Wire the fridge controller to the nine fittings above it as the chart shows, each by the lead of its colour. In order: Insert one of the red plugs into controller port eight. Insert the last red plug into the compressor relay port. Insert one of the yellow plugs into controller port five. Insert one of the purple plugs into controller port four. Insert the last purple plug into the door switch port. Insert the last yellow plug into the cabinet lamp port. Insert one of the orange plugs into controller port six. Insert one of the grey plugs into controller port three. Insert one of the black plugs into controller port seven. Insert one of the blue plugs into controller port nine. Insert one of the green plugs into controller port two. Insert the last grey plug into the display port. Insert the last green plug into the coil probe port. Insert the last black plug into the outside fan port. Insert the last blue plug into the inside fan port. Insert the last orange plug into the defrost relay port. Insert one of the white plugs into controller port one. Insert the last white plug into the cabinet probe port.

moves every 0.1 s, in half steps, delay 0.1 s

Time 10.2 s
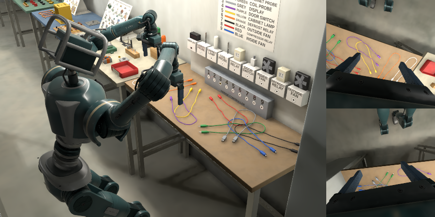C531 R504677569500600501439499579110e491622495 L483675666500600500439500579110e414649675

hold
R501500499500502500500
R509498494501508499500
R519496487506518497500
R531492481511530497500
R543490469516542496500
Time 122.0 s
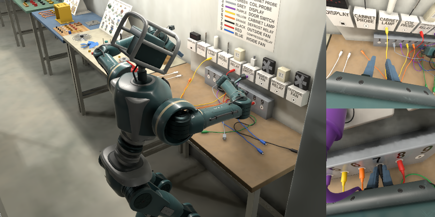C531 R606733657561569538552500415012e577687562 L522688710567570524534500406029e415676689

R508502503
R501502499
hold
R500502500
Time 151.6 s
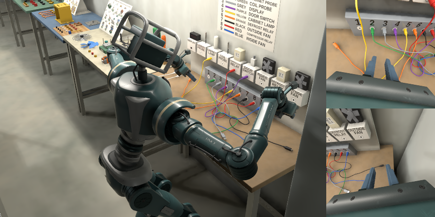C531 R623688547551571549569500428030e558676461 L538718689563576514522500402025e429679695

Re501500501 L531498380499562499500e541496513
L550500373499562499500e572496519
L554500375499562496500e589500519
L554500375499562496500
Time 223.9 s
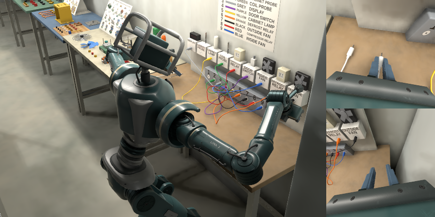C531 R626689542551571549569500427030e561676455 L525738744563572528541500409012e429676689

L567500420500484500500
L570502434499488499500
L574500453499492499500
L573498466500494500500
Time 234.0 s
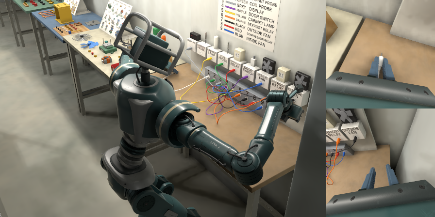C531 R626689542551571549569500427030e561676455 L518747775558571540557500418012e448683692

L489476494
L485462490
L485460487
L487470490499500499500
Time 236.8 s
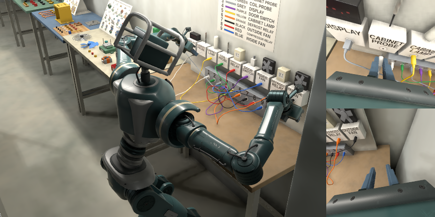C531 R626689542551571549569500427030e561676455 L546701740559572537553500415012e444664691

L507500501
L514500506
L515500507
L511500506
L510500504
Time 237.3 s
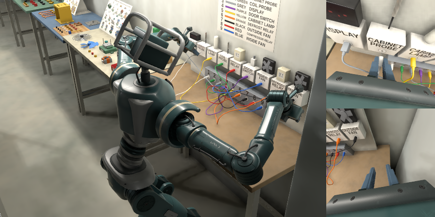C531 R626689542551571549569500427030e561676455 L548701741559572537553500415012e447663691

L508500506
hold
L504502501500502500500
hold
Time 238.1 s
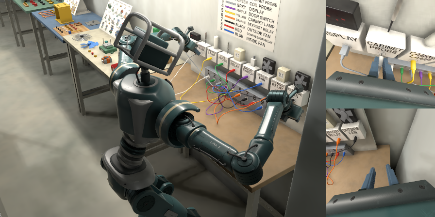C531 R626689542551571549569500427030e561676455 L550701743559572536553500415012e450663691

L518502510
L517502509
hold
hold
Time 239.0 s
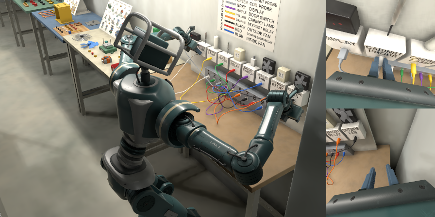C531 R626689542551571549569500427030e561676455 L552701743559572536552500415012e451663691

L500502497
hold
L500502497499500501514
L500502497499500501513
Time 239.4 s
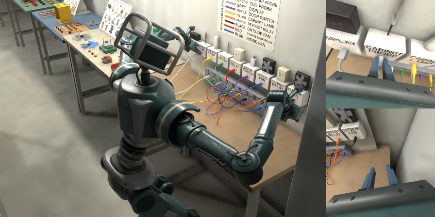C531 R626689542551571549569500427030e561676455 L552701743559572537553500415012e451663691

hold
hold
L497498500
L493492496
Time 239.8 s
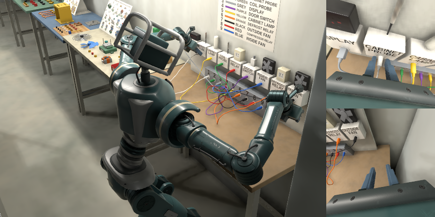C531 R626689542551571549569500427030e561676455 L552701743559572536553500415025e451663691

L486486491
L471476481
L454468470
L437470453500502500500
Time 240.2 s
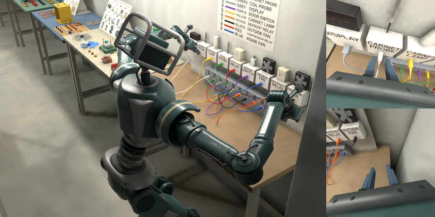C531 R626689542551571549569500427030e561676455 L546696739559572536553500415025e444663690

L426478435500506500505
L432480416500512500500
L445480400501518499500
L459482392500522497500
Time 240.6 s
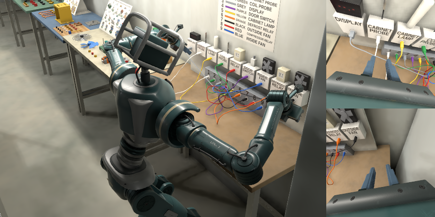C531 R626689542551571549569500427030e561676455 L531691722562571532546501411030e426670687

L469482396499522499500
L478486421500518500500
L486492449500512500500
L493498476
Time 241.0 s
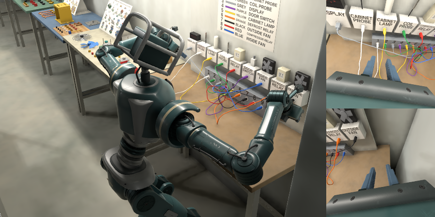C531 R626689542551571549569500427030e561676455 L526689706566571525535501406030e419675684

hold
hold
hold
hold
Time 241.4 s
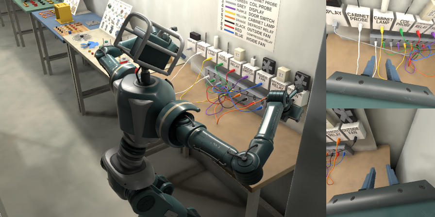C531 R626689542551571549569500427030e561676455 L525688704566571524534500406030e418675684

hold
hold
hold
hold
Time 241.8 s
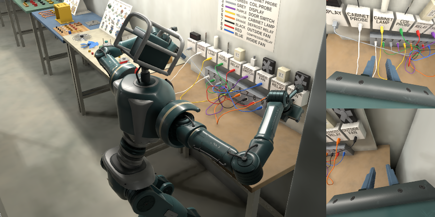C531 R626689542551571549569500427030e561676455 L525688704566571524534500406030e418675684

done
